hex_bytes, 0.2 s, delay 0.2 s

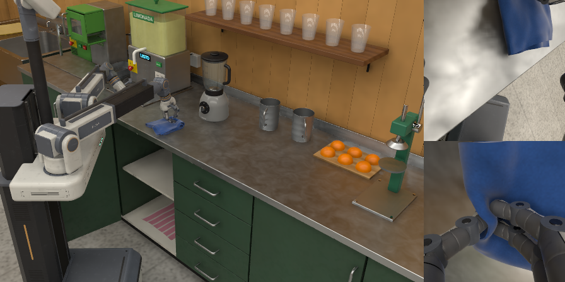R -202 1138 2272, 21 95 22, -72 31 -62, 0, tips 0 -12 145, 12 4 144, -12 3 147. L -427 1081 2342, 62 70 -34, 21 -57 -80, 126, tips 0 75 145, 12 -74 146, -12 -74 147. Camera 2073, 0 49 87, 100 -1 0

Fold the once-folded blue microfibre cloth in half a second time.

7F37A77B784A8117FAADE8006CC8328008DB81A800928818800800800800800800000800800800800800800800800800
